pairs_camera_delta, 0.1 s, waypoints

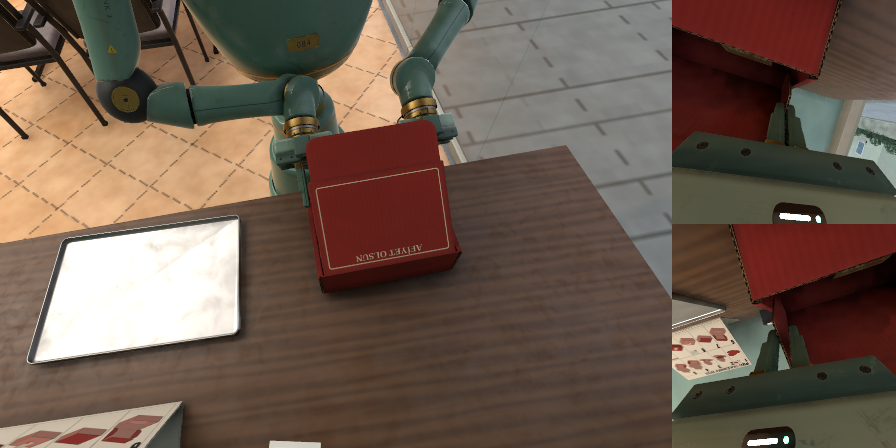R -43 -46 669, 16 98 -9, 99 -17 -4, 15. L 191 -85 678, 20 98 -9, 97 -18 13, 2. Base. Camera 1482, -5 -50 -86

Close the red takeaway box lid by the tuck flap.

R: position x=-4 y=-17 z=+1 rotation rx=+0.7 ry=+0.0 rz=+0.3 | L: position x=+0 y=+0 z=+1 rotation rx=+0.8 ry=-0.3 rz=+0.3 grip=+2 | base forward=+0 left=+0 turn_left=+0.0
